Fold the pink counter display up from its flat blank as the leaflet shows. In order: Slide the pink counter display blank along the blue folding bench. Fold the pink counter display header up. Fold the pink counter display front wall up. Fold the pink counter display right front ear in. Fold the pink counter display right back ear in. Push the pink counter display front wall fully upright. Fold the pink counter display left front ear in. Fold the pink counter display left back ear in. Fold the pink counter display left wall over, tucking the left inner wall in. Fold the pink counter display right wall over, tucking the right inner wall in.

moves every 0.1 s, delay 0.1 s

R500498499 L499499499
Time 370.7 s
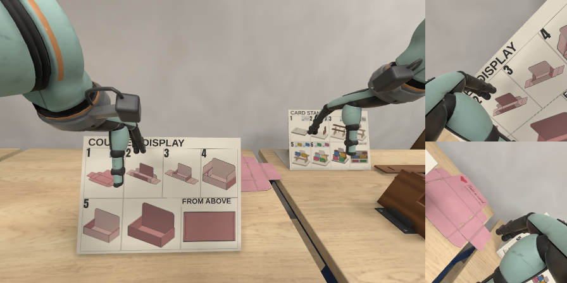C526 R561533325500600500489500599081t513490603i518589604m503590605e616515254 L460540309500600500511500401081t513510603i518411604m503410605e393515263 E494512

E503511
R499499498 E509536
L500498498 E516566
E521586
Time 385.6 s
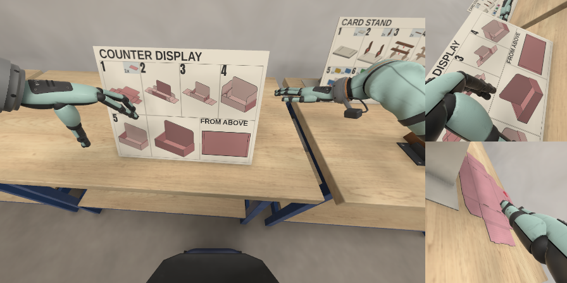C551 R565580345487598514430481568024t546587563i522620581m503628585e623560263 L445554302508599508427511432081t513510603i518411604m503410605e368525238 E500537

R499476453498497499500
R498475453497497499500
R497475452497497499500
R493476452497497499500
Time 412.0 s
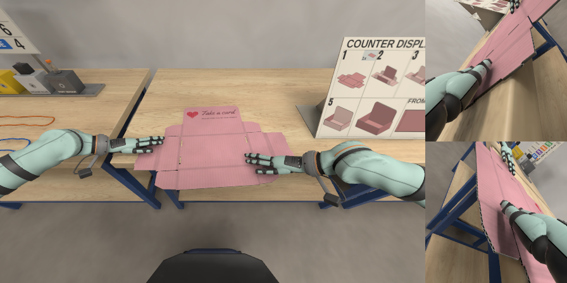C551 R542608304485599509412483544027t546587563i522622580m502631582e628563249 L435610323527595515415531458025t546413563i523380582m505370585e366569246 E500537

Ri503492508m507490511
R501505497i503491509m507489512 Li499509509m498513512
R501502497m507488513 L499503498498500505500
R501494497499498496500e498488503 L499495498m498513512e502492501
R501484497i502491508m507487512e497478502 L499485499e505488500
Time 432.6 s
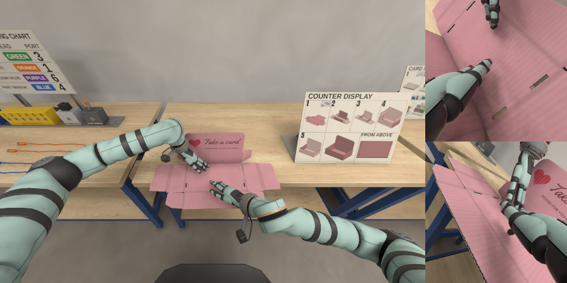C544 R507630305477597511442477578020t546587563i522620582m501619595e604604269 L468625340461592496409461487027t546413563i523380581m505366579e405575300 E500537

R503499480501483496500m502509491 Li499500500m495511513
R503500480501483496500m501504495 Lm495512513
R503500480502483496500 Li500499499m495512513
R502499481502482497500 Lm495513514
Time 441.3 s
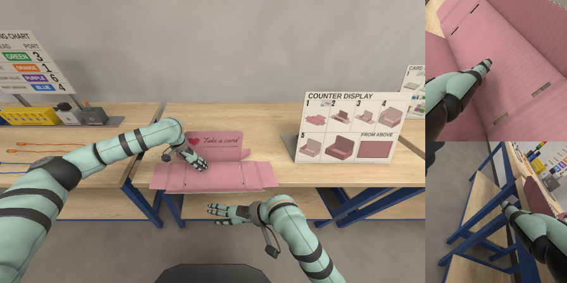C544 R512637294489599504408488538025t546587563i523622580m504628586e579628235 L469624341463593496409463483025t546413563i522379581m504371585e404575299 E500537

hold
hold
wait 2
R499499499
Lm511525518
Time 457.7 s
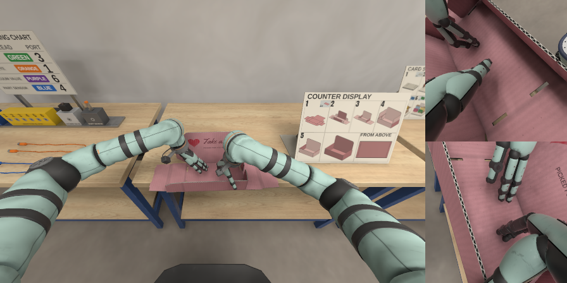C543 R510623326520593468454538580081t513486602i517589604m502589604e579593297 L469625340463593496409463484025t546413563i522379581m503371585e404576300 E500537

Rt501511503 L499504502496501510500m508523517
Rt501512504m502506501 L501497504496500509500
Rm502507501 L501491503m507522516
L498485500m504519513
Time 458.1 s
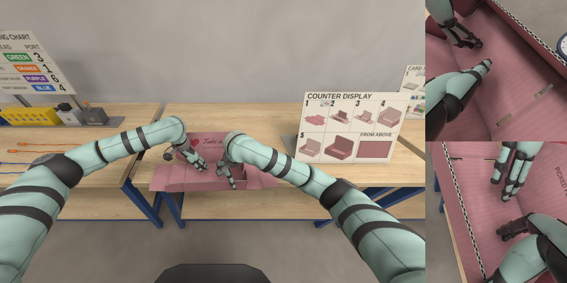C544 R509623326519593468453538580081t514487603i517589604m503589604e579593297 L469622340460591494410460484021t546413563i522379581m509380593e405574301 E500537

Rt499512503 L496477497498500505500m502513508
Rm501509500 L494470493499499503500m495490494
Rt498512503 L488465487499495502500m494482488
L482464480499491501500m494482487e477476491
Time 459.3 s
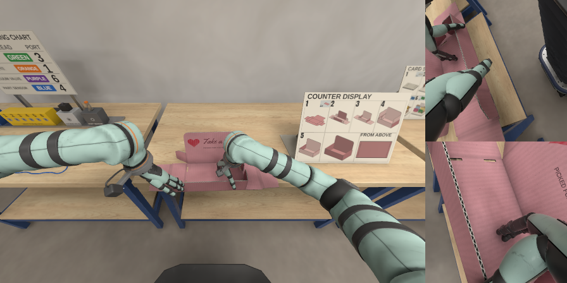C543 R510623326519593468454537580081t513490603i517589604m503589605e579593297 L452603300458589485417455467025t546413563i522379581m504371586e381552286 E500537

Rt498507502m502513498 L494533485e493539488
L498533505499499500500e500532495
L500520508e502516499
L500506504e501506499
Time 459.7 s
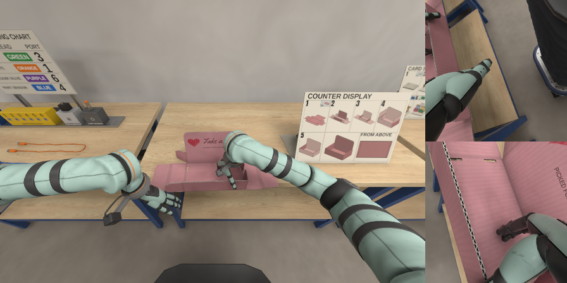C544 R510623326520593468454537581081t512488603i517589604m503589605e579593297 L450616294458589483418455466025t546413563i522379581m504371586e377564280 E500537

Rm502514498 Le500502499
hold
Rm502515497 L498500504
L489500512
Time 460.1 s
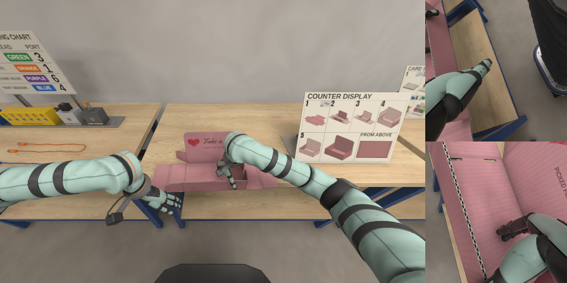C544 R510623326520593468454537581081t512488603i517589604m503589605e579593297 L450616295458589483418455466025t546413563i522379581m504371586e377566279 E500537

L480500521500501500500
Rm502515497 L477500528500504501500
Rt499508502m503516497 L480499532500506501500
L489499536500505500500
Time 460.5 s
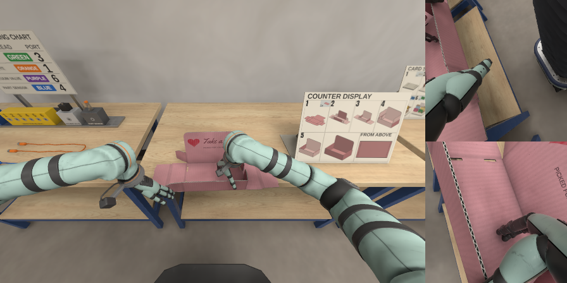C544 R510623326520593468454537581081t512489603i517589604m503589605e579593297 L440616306457589485416454470025t546413563i522379581m504371586e374564276 E500537

L500498537500504500500
L512498534
L521498529m497499499
Rt499506502m503517496 L526499520
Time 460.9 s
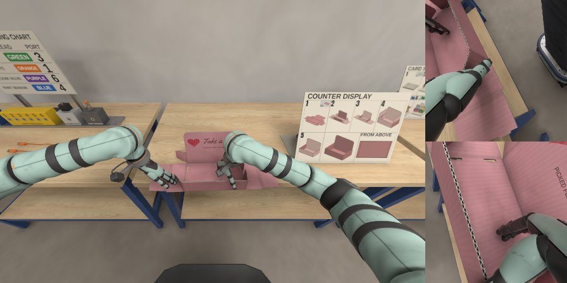C544 R510623326520593468454537581081t513490603i517589604m503589605e579593297 L444616320457589486415454473024t546413563i522379581m505373587e381566284 E500537

L527499511m497498498
Rt499506502m503518496 L526500504i500499499m498498497
L525500499i500499498m500500499
L522499494i501499498m501500500
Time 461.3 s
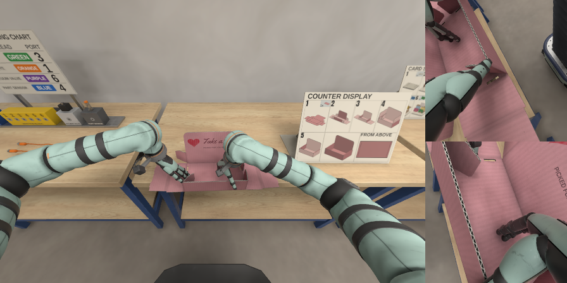C544 R510623326520593468454537581081t513487602i517589604m504589605e579593297 L455616322456589486415454473024t546413563i522380583m502371585e389567292 E500537

Rt499509502m503518495 L518499491
Rm502519495 L510500494i501498497
hold
Rt498507502
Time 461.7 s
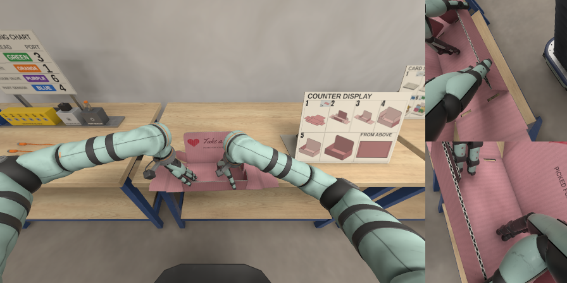C544 R510623326520593468454537581081t513491603i517589604m504589605e579593297 L460615319456589486415454473025t546413563i522379581m503371585e392568294 E500537

Rt498505502m502520495 Li501500500
Li501499499
hold
Rt498508502m502520495 L500500503i501500501
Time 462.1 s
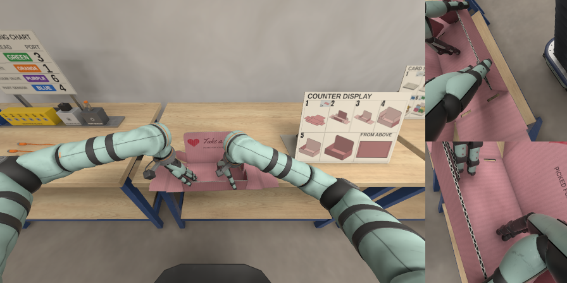C544 R510623326520593468454537581081t513487603i517589604m504590605e579593297 L460615319457589486415454473025t546413563i522379580m503371585e392568294 E500537

L500501504i501501501
hold
Rm502521495 Li501503502
Li501503503
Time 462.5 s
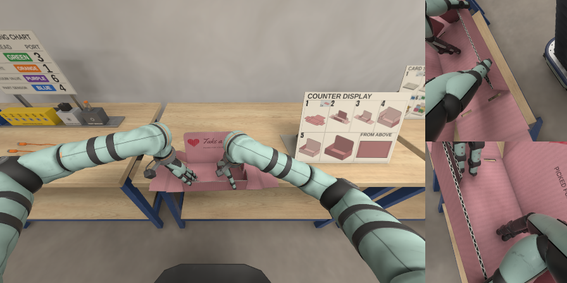C544 R510623326520593468454537581081t513490603i517589604m504590605e579593297 L460616320457589486415455473025t546413563i522380583m503371585e392568294 E500537

Rm502521494 Li501499498
Li501497496
L492499502i501496494
Rm502522494 L482498503i501496494
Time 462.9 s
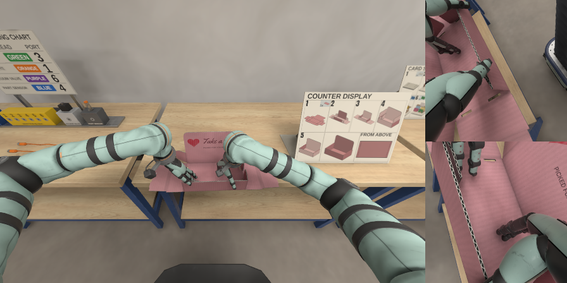C544 R510623326519593468454537581081t513490603i517589604m504590605e579593297 L460616320457589486415455473024t546413563i522382585m503371585e392568294 E500537

L478498503i501497494
Rt498507502 L477500502i501497495e485501486
L475501506499502500500i501498495
L471503513499505500500i501499497
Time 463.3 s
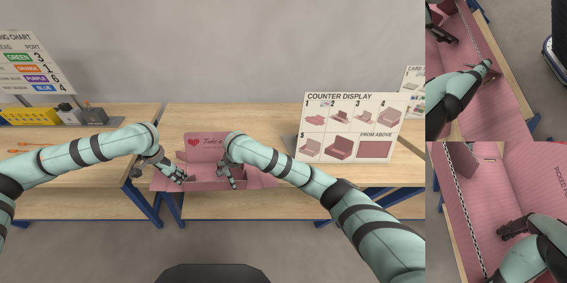C543 R510623326519593468454537581081t513490603i517589604m503590605e579593297 L449615321457589487415455474025t546413563i523379582m503371585e384567288 E500537

Rt499508502 L469502522500506500500i500500499
Rm502521493 L467500530500506500500i499500501
L468499536500506501500
L471499541500505501500
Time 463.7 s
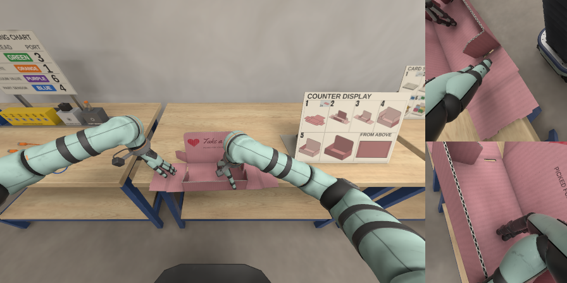C543 R510623326520593468454537581081t513491604i517589604m503590605e579593297 L435615332456589491413455482025t546413563i523379581m503371585e382567285 E500537

Rm502522493 L476499546500505501500
L483499550500505501500
L494499551501504501500
L504500550501503500500
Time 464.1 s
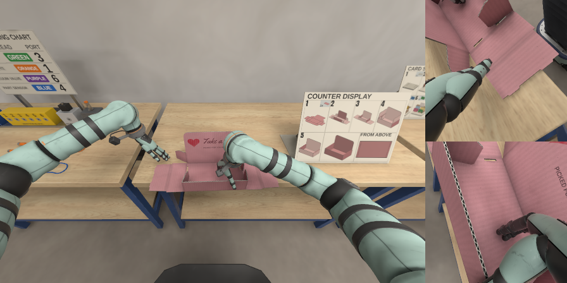C543 R510623326520593468454537581081t513491603i517589604m503590604e579593297 L427615350455589492412455488025t546413563i522379581m503371585e387567290 E500537

L514502542501502501500
L523502531501502501500
L527502513
L529503496
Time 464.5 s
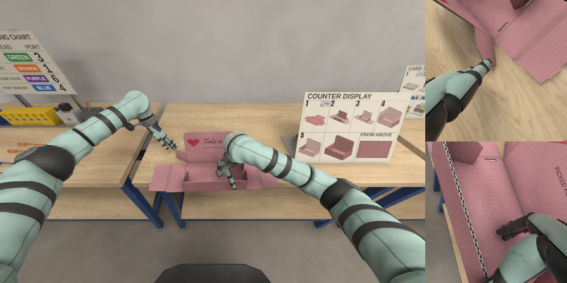C544 R510623326520593468454537581081t513490603i517589604m503590604e579593297 L433616365455589494411455490025t546413563i522379581m503371585e403568302 E500537

Rm502522494 L523502485
L512502479
Rt499508502 L500502477
L490500478500499500500i501499499
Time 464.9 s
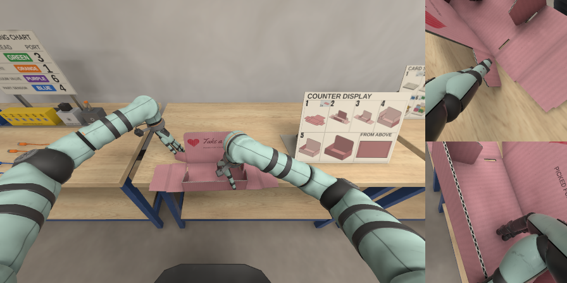C544 R510623326519593468454537581081t513491603i517589604m504590605e579593297 L441616356455589495412454490025t546413563i522379581m503371585e400569299 E500537

L490499474499497500500
L496499468499495499500i501499499
L508500468499494500500i501500500
Rm502522493 L519500471499494500500i501501501
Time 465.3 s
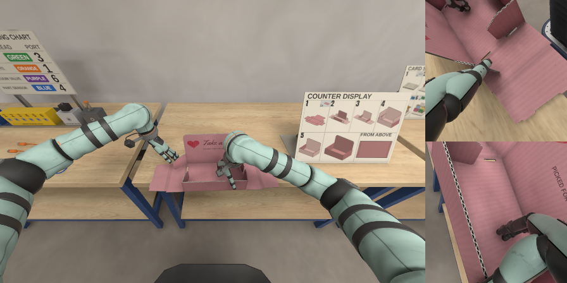C543 R510623326520593468454537581081t513491604i517589604m503590605e579593297 L440616343455589493413454484025t546413563i521379581m503371585e390568293 E500537

L526499480499495500500i502501500
L528499491499495499500i502500499
L527501500498495499500i501500499
L525502507499496499500e519506513
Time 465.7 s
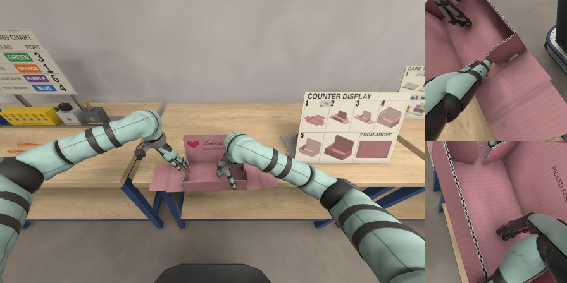C543 R510623326520593468454537581081t513491604i517589604m503590605e579593297 L450616337456589489414454477024t546413563i523380581m503373587e391568294 E500537

L521503513500496500500i499500500
L515503516500497500500m500498497
Rt499508501 L508502513
L503501507
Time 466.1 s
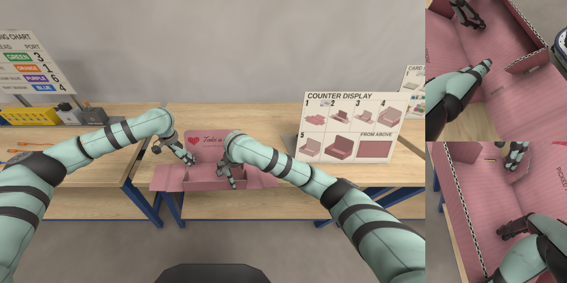C544 R510623326519593468454537581081t513491604i517589604m504590605e579593297 L458617341456589486415454473024t546413563i522380581m504372586e400570300 E500537

hold
Lm499498499
hold
hold
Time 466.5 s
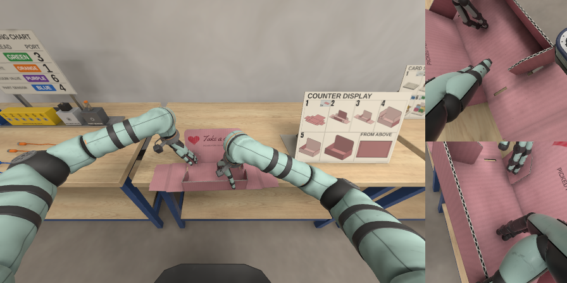C544 R510623326519593469454537581081t514494604i517589604m504591604e579593297 L459617342456589487415454474025t546413563i522380581m504370585e400570300 E500537

Rt498504501 L499501502
L499501503m499501501
L499501503m498501501
hold
Lm498500499
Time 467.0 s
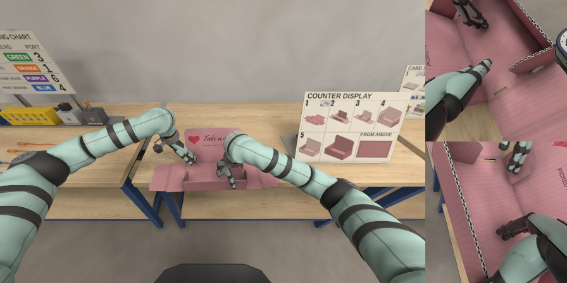C544 R510623326519593469454537581081t513493604i517589604m504591604e579593297 L459617342456589487415455474025t546413563i522380581m504371585e400570300 E500537

hold
Lm498500499
Rm502521494 Lm498500500
Rt498505501
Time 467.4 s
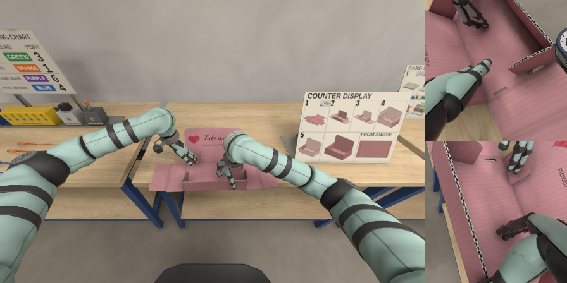C544 R510623326519593468454537581081t513493604i517589604m504591604e579593297 L459617342456589487415454474025t546413563i522380581m504371584e400570300 E500537

hold
Lm498501501
hold
L498500501
Rt499504501 L494497493m498501502
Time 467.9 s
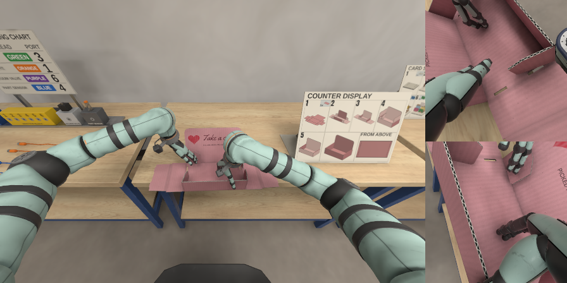C544 R510623326519593468454537581081t513493604i517589604m504591604e579593297 L458617342456589487415454474025t546413563i522380581m503371585e400570300 E500537

L489495486m499500501
L482496485m499501501
L476498487m500500499
L472500489m501500500
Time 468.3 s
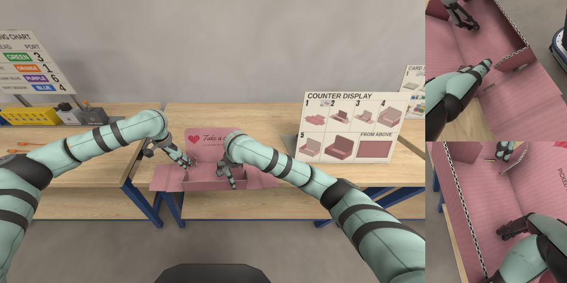C544 R510623326519593469454537581081t513492604i517589604m504590604e579593297 L453615336456589488415455473024t546413563i522380581m502372587e394568296 E500537

L469499493499501499500m501499499
L469493503500504495500m501500500
Rt498504501 L472485515501506491500
L477480528502507489500
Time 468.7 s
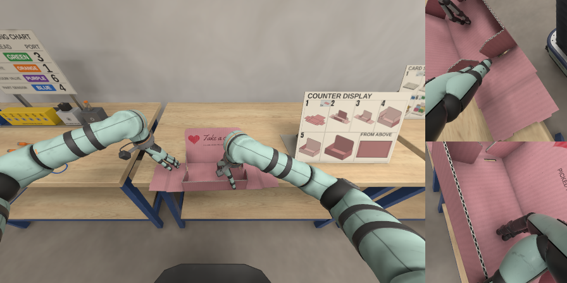C544 R510623326519593469454537581081t513492604i517589604m504590605e579593297 L440613334461592490412460477025t546413563i522380581m503372586e384567288 E500537

Rm502521494 L483480537502506488500
L492486544502505490500
L500493547502504491500
L509499545502503493500
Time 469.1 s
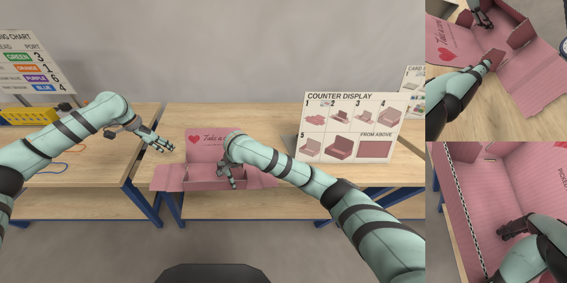C544 R510623326519593469454537581081t513492603i517589604m503590605e580593297 L435606351476597495404476484025t546413563i522380581m503372586e385566289 E500537

L517504539501502495500
L529503523
Rt499504501 L537499505
L529493490
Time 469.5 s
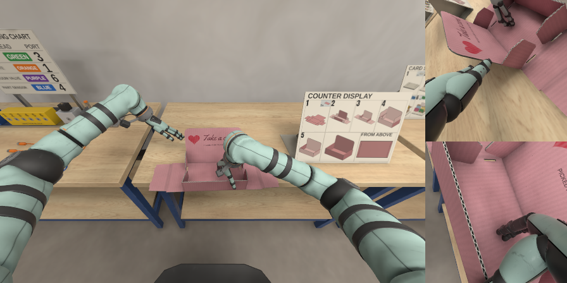C544 R510623326519593469454537581081t513491603i517589604m504590605e579593297 L446606363483598497403482486025t546413563i522380581m503372586e400568299 E500537

L515490481
Rt498504500 L505490476
L501492475
L500496485i501500500
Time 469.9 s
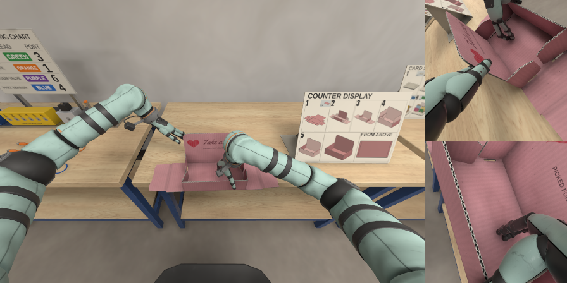C544 R510623326519593469454537581081t513493603i517589604m504590605e579593297 L450602353482598498403482486024t546413563i522380581m503372586e394567296 E500537

Rt499502500 L499500498i501500501
Rt498500500 L491503512
L481505519
L469501503500498502500
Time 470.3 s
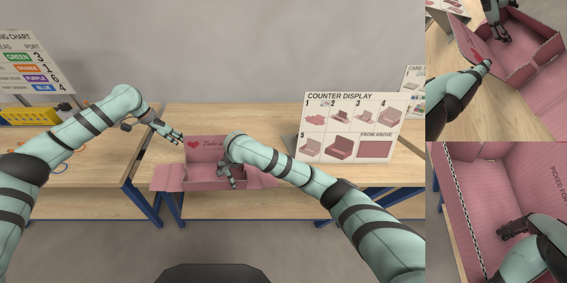C544 R510623326519593469454537581081t513493603i517589604m504590605e579593297 L447602355483598497403482486025t546413563i523379581m503372586e393567296 E500537

Rt499501500m501522494 L463496479500495503500i500499499
L472498460500492502500
L485504451499490500500e463498460
L491511452500488495500i500499499e466503455
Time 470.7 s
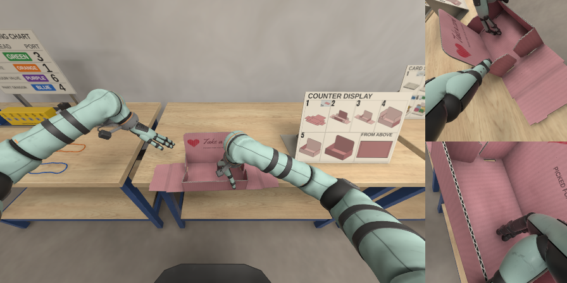C544 R510623326519593469454537581081t513493603i517589604m503589605e580593297 L435603341481598496405480475025t546413563i523379581m503372586e379565281 E500537

L492517456502488491500
Rm501523494 L490522459504488488500
L490524461504488486500
L495524464506488486500
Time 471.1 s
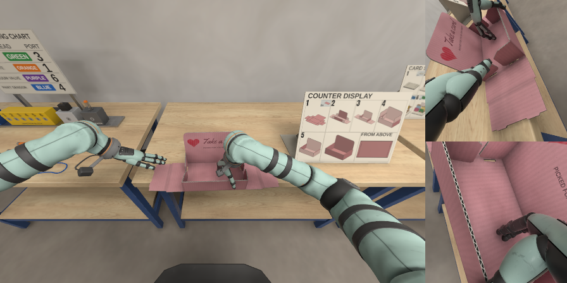C544 R510623326519593469454537581081t513493603i517589604m503589605e579593297 L431610324495600499409495459025t546413563i523378580m503372586e369566264 E500537

L500523468507488487500
L502522470508488488500e492498454
Rm502523493 L502522471508489488500
L502523471508489487500
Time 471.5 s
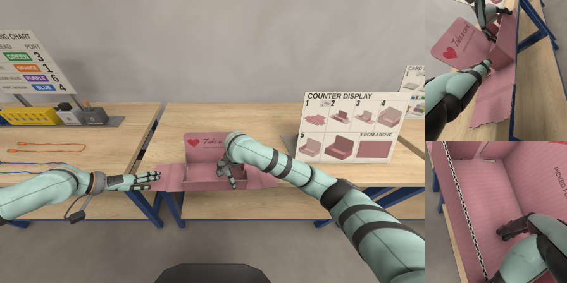C544 R510623326519593469454537581081t513493603i517589604m503590605e579593297 L432621309515598514421521443025t546413563i523378580m503372586e362564236 E500537

L503524471509488487500
L503525472509488488500
Rt500500499m502523493 L502526476509489489500
L503533487510489489500
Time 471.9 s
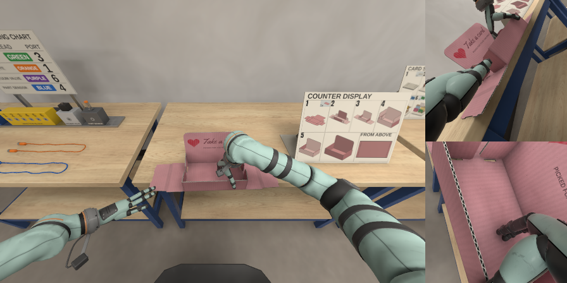C543 R510623326519593469454537581081t513493603i517589604m503590604e580593297 L433632297529590532438543435025t546413563i523378580m503372586e365575216 E500537

L504539496511488490500
Rt500499501i500497501m501506499 L504542499511488491500
Rt500507503i500491503m500498501 L504539500511490492500
Rt500517504i500485504m500493502 L503523500507494495500
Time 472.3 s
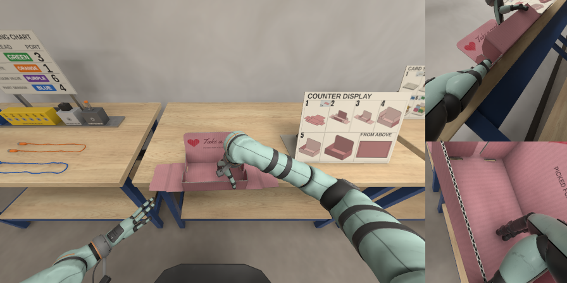C544 R510623326519593469454537581081t513491603i517585605m503589604e579593297 L435649295534578552456563435025t546413563i523378580m503372586e371588213 E500537

Rt500520503i500487503m500494502
Rt500513503i500497501m501497502
Rt500506501i500505499m501498502 L500499501499500500500
Rt500502500i500509498m501499501 L500500502
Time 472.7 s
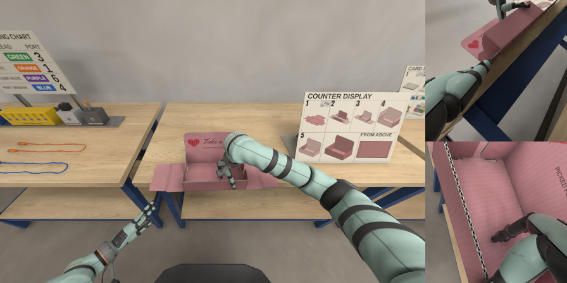C544 R510623326519593468453537580077t513493603i517576608m503589603e579593297 L436651295534576555459564436025t546413563i523378580m503372586e372590213 E500537

Rt499500500i500508498m501500502 Lt501500500i499501502
Rt499500500 Lt511507502i499502502
Lt525531514i497505505m500505503
Lt519560528i496507506m500511505
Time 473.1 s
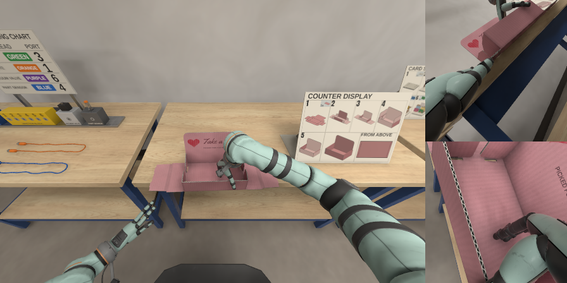C544 R510623326519593468453537580081t514491603i517580607m503588603e580593297 L436651295534577554459564436028t552416564i522380582m503372586e372590212 E500537

Lt491584532i496507506m500514504
Lt452589519i498507505m500512502
Lt447566503m500507500
Lt461538491
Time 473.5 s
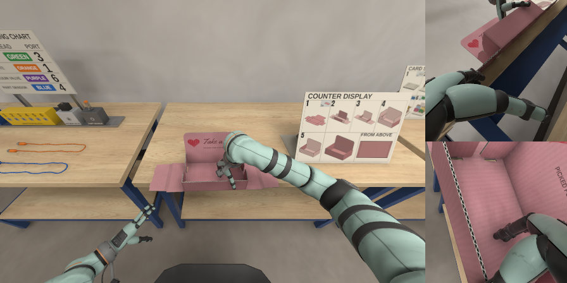C544 R510623326519593468453537580081t514490603i517581607m503588603e579593297 L436651295534577554459564436081t532515599i518389590m503388591e372590212 E500537

Lt482517490
Lt496507495
Rt499501500i500504499 L501499503t497502497
Rt499500500i500505499m501502502 L501500518t497500499
